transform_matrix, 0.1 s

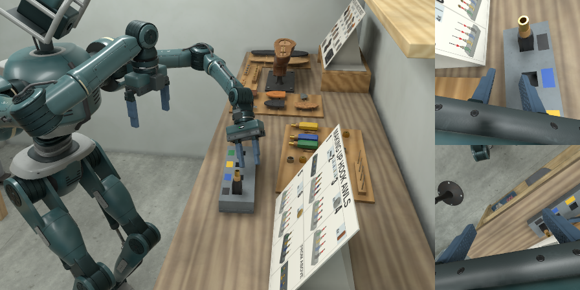R 416 0 1115, 0 0 -100, 0 100 0, 110. L 598 211 914, 44 -49 -75, -90 -22 -38, 40. Base. Camera 1115 -722 1565, -49 72 -48, 83 55 -2
right matrix: -1.000 0.002 0.001 0.416 0.002 1.000 0.003 0.000 -0.001 0.003 -1.000 1.115; gripper: 0.110
left matrix: -0.020 -0.897 0.441 0.598 -0.844 -0.221 -0.488 0.211 0.535 -0.382 -0.753 0.914; gripper: 0.040
base: 0.000 0.000 0.000

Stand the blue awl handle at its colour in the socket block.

right matrix: -1.000 0.001 0.000 0.416 0.001 1.000 0.000 0.002 0.000 0.000 -1.000 1.114
left matrix: -0.019 -0.898 0.440 0.599 -0.842 -0.223 -0.491 0.213 0.539 -0.380 -0.752 0.913
base: 0.013 0.020 0.043
